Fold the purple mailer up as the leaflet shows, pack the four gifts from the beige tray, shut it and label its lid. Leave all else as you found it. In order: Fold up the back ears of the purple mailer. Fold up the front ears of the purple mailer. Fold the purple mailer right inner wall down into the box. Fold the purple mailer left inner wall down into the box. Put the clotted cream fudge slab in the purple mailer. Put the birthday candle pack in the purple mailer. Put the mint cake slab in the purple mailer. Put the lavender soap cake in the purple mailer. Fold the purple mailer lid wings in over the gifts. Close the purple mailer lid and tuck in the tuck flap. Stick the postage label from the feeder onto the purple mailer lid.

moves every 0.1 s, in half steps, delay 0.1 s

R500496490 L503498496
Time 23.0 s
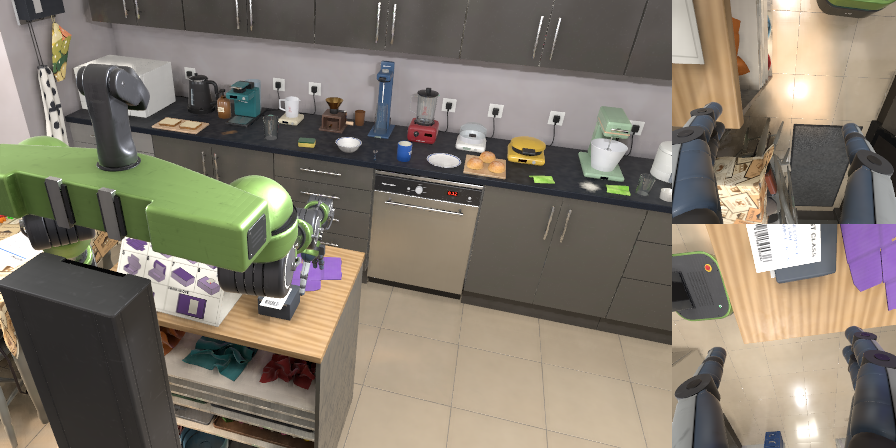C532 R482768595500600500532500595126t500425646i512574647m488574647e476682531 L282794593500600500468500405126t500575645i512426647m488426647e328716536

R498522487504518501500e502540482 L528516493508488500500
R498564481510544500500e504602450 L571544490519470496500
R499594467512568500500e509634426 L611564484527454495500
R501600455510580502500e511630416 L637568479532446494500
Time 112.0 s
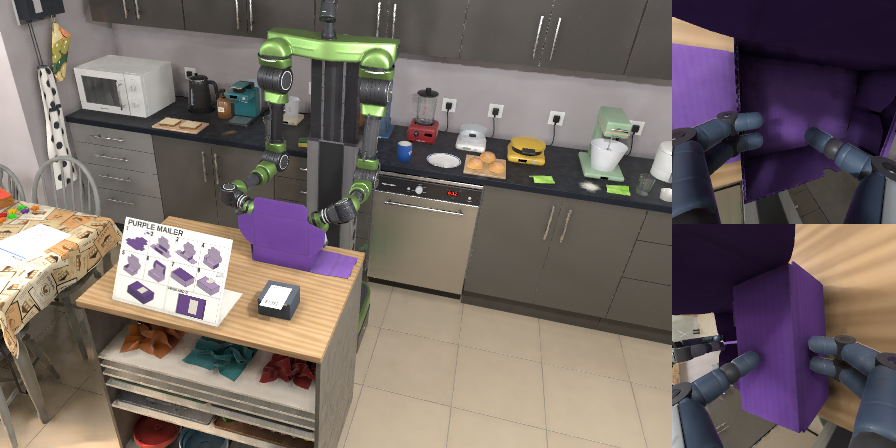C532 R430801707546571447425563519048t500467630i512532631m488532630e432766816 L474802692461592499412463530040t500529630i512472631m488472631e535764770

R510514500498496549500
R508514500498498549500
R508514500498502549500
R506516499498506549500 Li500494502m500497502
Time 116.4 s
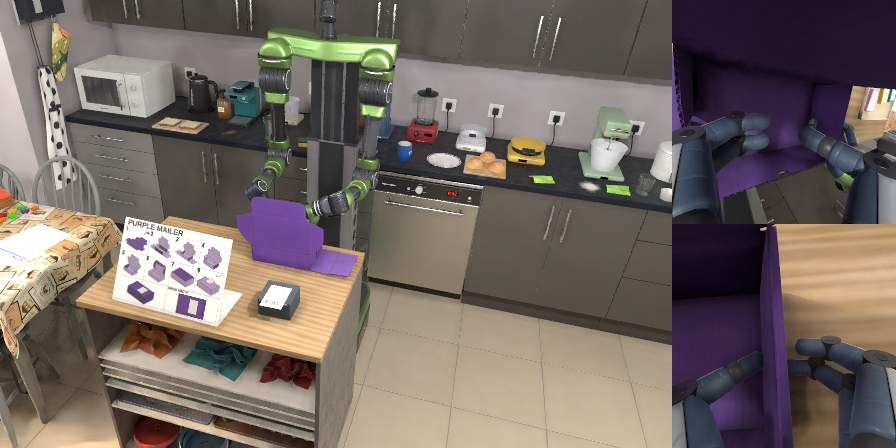C532 R426815707483582445404500528023t500473628i512519627m488508630e436765828 L459791693448585491416450520026t500521630i512479631m488479631e535765773

L367472512488458549500t500495500i500506500m500505500
L376488507488456549500t500495500i500505500m500505500
L375502511489460543500t500495500i500505500m500505500
L370514518493466535500t500495500i500506500m500505500
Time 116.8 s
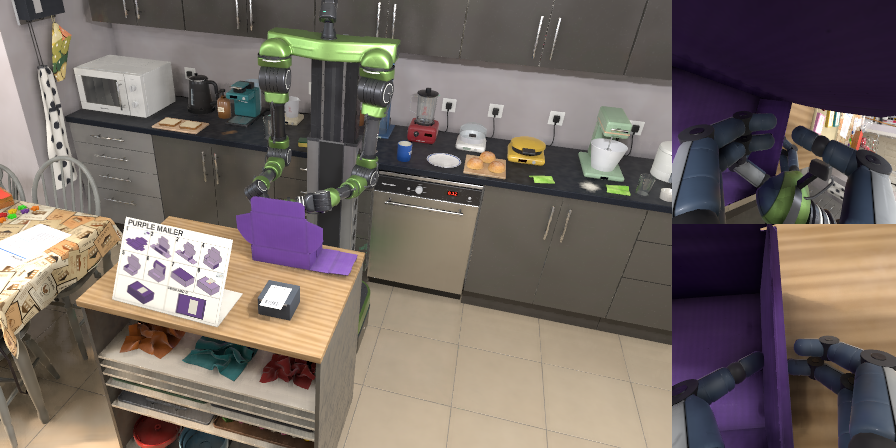C532 R426815707483582445404500528022t500474628i512518627m488508630e436765828 L436786694432567472429430505014t500516630i512485631m488484631e535765780

L387526522495476524500t500495500i500505500m500505500
L420534521t500495500i500506500m500505500
L456528514t500495500i500506500m500505500
Lt500495500i500506500m500505500
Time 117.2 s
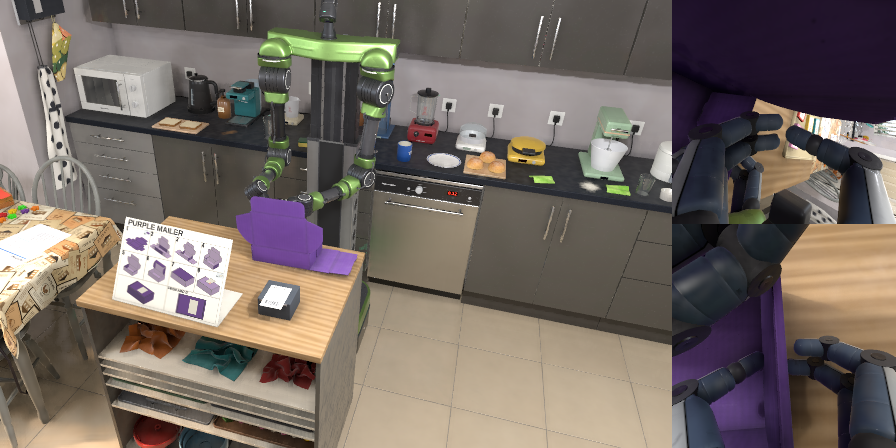C532 R426815707483582445404500528021t500474628i512518627m488507630e436765828 L418790696428558461438422498002t500510630i512491631m488490631e531765779

L495506503m500505500
Lt500497498i500503498m500503498
Lt500493496i500505497m500505497
Lt500490493i500508495m500507495
L500500502t500489492i500509494m500508495
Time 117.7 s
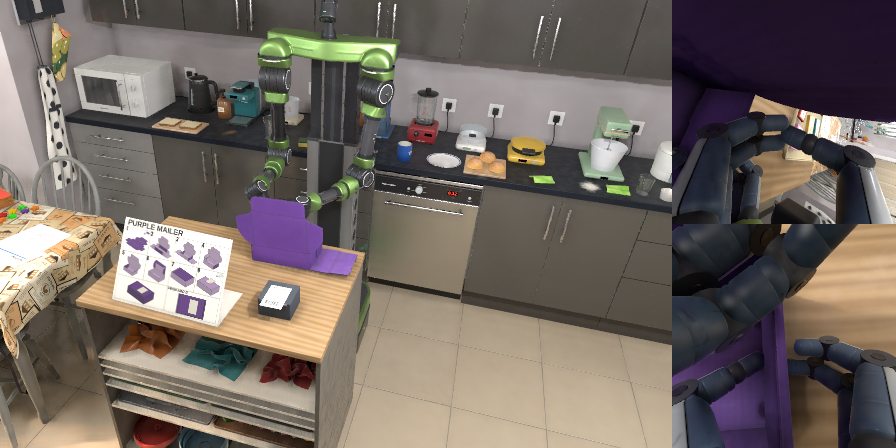C532 R426815707483582445404500528021t500474628i512518627m488508630e436765828 L417791697428557461438421498000t500504628i512496630m488495629e530765778

R500502502 L498508502t500493495i500506496m500506497
R495504503 L495518503t500495497i500505497m500505498
R493504503t500511496i500499500m500486494 L497526504t500495497
R493506505 L500528502m500504498
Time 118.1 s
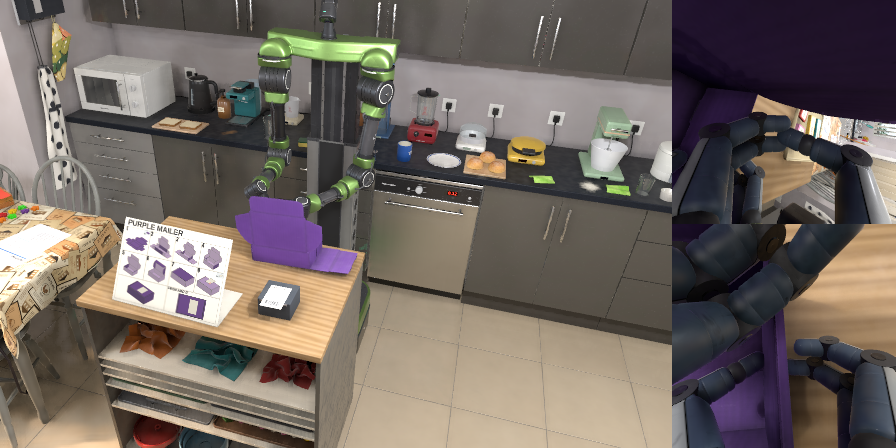C532 R426815707483582445404500528021t500474628i512518627m488507629e436765828 L416793697428557461438421498000t500502627i512497629m488497629e530765778

R493506503 L504528501t500496498i500504498m500502499
R495504503t500511495i500498500 L504528501
L506526499i500503499
Rt500510496i500498500m500489495 Lt500496498m500497501
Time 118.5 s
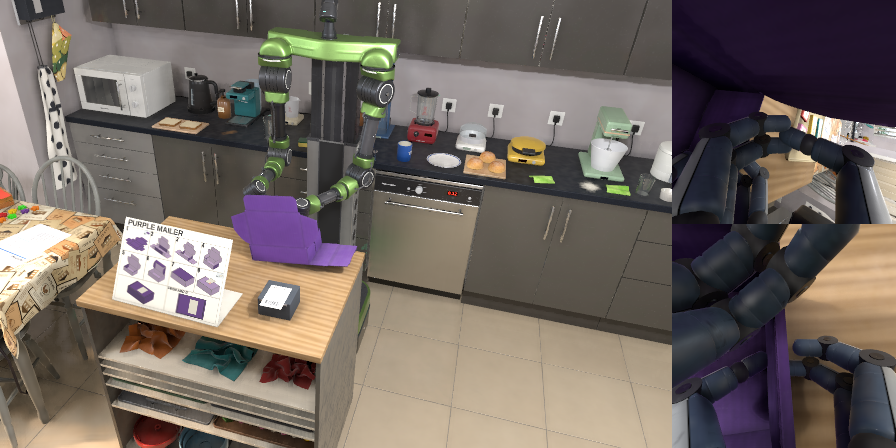C532 R425815708483582445404500529014t500478628i512516627m488503629e436765827 L416794697428557461438421498000t500504628i512498630m488502627e529764777

Rt500509497i500498500m500489495 Li500502499m500496502
Ri500497500m500488495 Lt500496499
Rm500488494 Lm500495502
Rt500508497 Lt500497499i500501499
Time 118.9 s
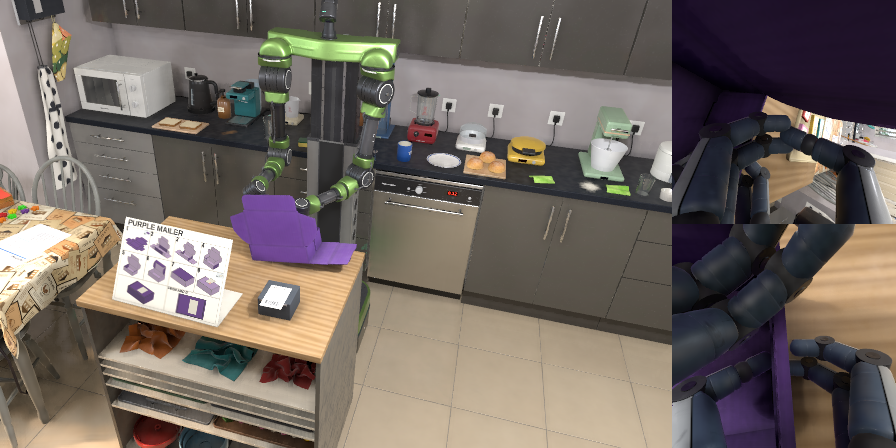C532 R424815708483582445404500529009t500481627i512514627m488502629e436765827 L416795697428558461438422497000t500505628i512498630m488503627e529765777

Ri500498500m500488493 Lt500498499i500500499m500494502
hold
Rt500512494i500496498m500485490 L504514499t500495497i500502498m500496501
R502504500i500496498 L500504500t500492495i500505497m500498500
R500504500t500513493i500496498 L498496502t500491495i500506497
Rm500484489 L498492502m500499499
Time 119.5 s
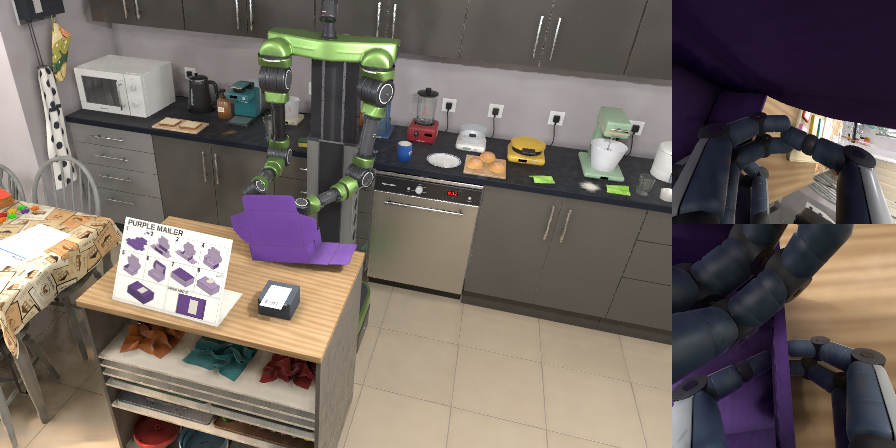C532 R424815708483582445404500528006t500482628i512510626m488502630e436765827 L416795697429558461438422497000t500505628i512498629m488503627e529765778

L500492502t500493497i500504498m500500499
Ri500499500 Lt500496498i500502499m500500499
Lm500501500
Lt500497499m500501500
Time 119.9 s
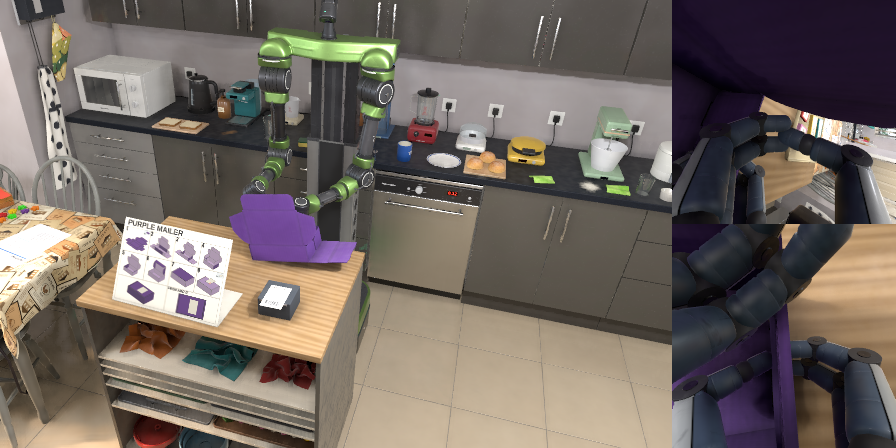C532 R424815708483582445404500528005t500483627i512507625m488502630e436765828 L415794697428558461438422498000t500503628i512498630m488498629e529765778

Lt500496498i500503498m500502499
Lt500497498m500501499
Lt500499499i500501499m500500499
Lt500498499i500502499
Lt500496498i500503498m500502499
Rt500512495i500499499m500483489 Lt500494496i500505497m500504498
Rt500511495m500486491 Lt500496497i500504498m500503499
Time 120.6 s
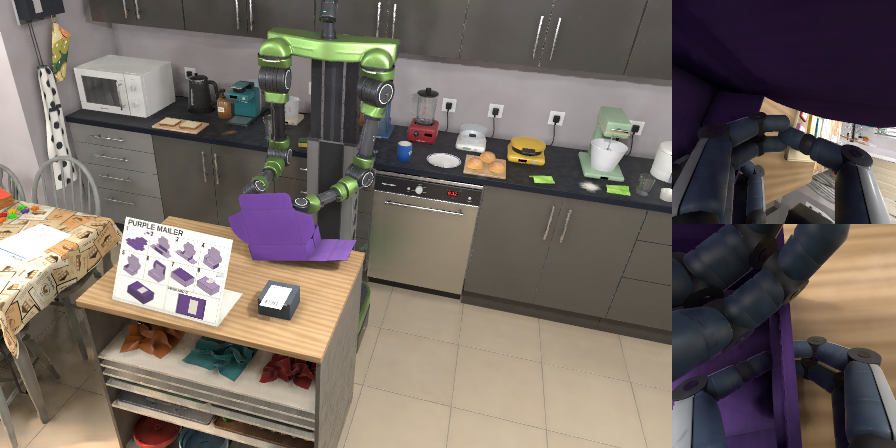C532 R424815708484582445404500528004t500483627i512507625m488502630e436765828 L415794697428557461438421498000t500503628i512497630m488497629e529765778

R504504501t500507498i500501501m500488493 L504508501t500499499i500502499m500501500
R504508499t500505499i500503501m500490494 L506520499i500501499
R506510499t500503500i500504502m500491495 L511530498t500499500m500500501
Rt500502501i500506503 L513538497t500499500m500498501
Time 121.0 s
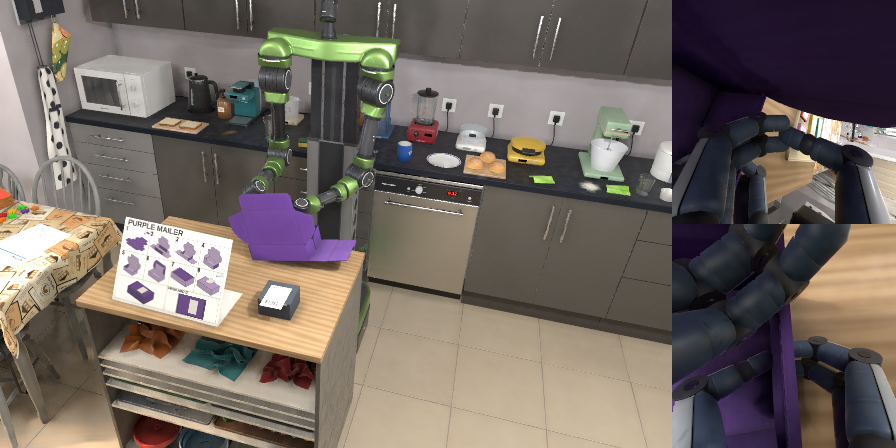C532 R424815708483582445404500528006t500483628i512509626m488502630e436765828 L416795697428557461439421498000t500504628i512497630m488500628e529765778

Rt500501501 L513542497i500501500
Ri500504502m500492496 L511542496t500499500i500501500m500493503
Rt500501500 L509540496i500501500m500492503
Li500500499
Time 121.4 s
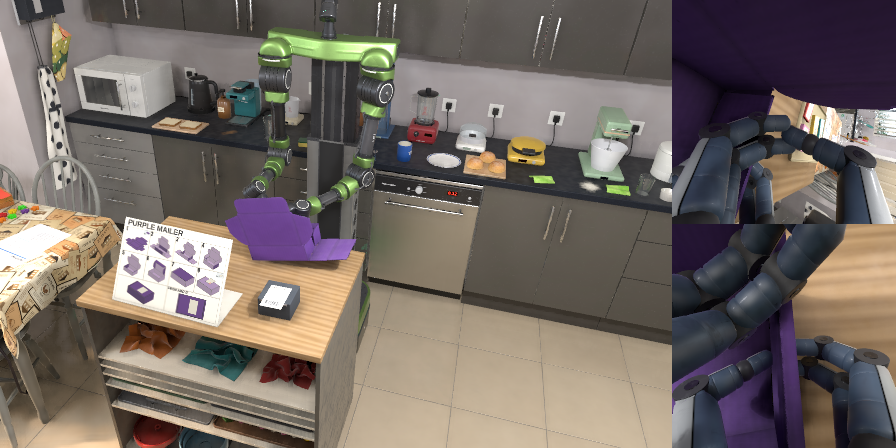C532 R424815708484582445404500528009t500482629i512514629m488502630e436765827 L417796697428557461439421498000t500507629i512497630m488506627e529764777

Lt500496499
Lm500490503
Rt500501500 Li500501500
Lm500490503
hold
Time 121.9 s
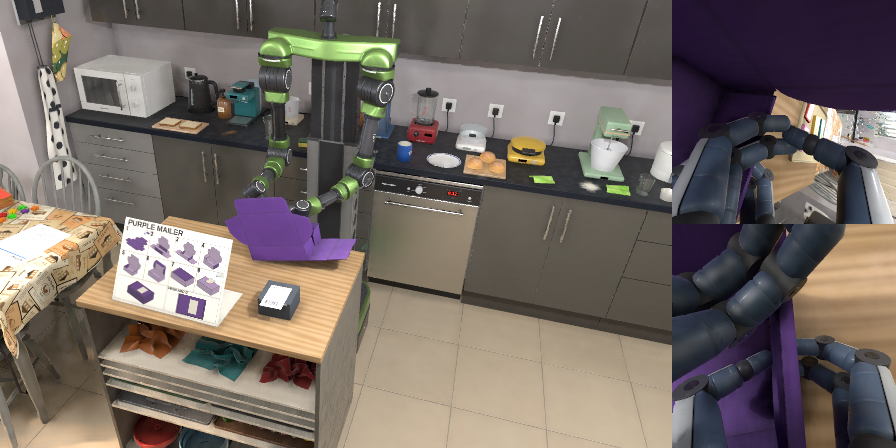C532 R425816708484582445404500529010t500481629i512515629m488502630e436765827 L417797697428558461438421497000t500507629i512498630m488507626e529765777

Rm500493496
Ri500501501 L507534497
R505508497 L509538496i500500499
L509544496
L511546496
L511546496
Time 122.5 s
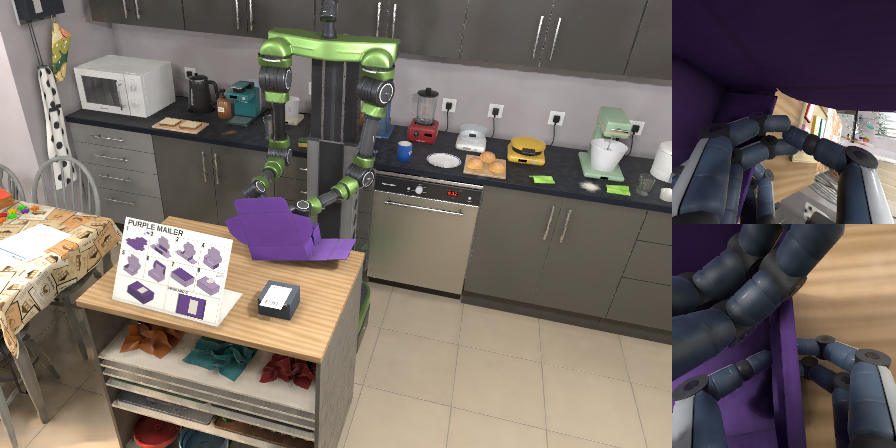C532 R425816708483582445404500529010t500481629i512515630m488502630e436765827 L417797697428558461438421497000t500507629i512497630m488509625e529765777

L509544496t500495499
hold
Li500501500
hold
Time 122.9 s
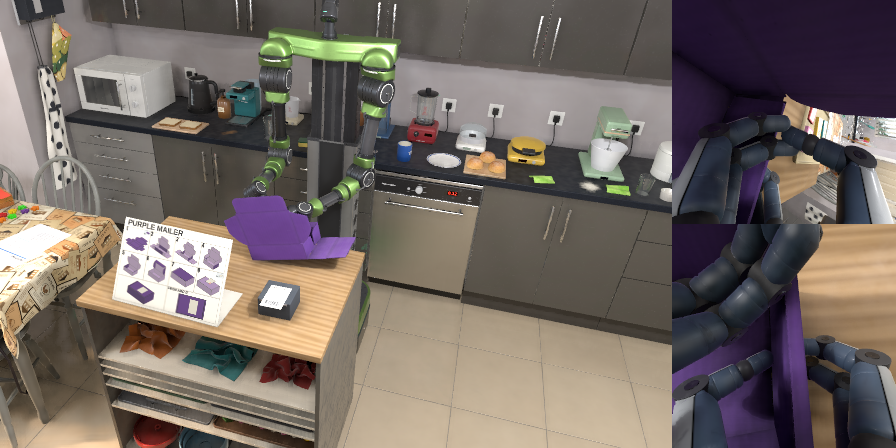C532 R425816708483582445404500528010t500481629i512515630m488503630e436765827 L419799696428558461438421497000t500506628i512497630m488508624e530765777

Rt500503498m500493498 Lt500498500i500501500
hold
hold
R496502497500500500500t500501499
hold
